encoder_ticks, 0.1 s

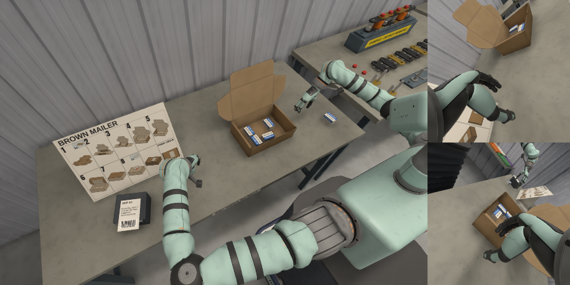R joints 52 49 -28 88 125 -103 -23, 513 -194 123, 1 0 -100, -2 100 0, 43, tips 13 11 105, 18 67 105, 3 67 105. L joints 12 88 -10 104 121 -60 -16, 448 403 125, 0 0 -100, -73 68 0, 55, tips 12 -6 104, 18 -73 105, 4 -73 105. Torso joints 233. Base. Camera 60 495 896, 51 -24 -83, -45 -89 -2
2640,2605,1734,3051,3475,876,1787,43,13,11,105,18,67,105,3,67,105,2189,3049,1930,3231,3430,1364,1863,55,12,-6,104,18,-73,105,4,-73,105,233,0,0,2048

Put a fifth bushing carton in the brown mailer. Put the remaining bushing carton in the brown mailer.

2574,2669,1787,3074,3531,841,1754,43,13,12,105,18,67,105,3,67,105,2011,3102,2041,3224,3446,1455,1840,55,13,-5,104,18,-73,105,4,-73,105,233,0,0,2048
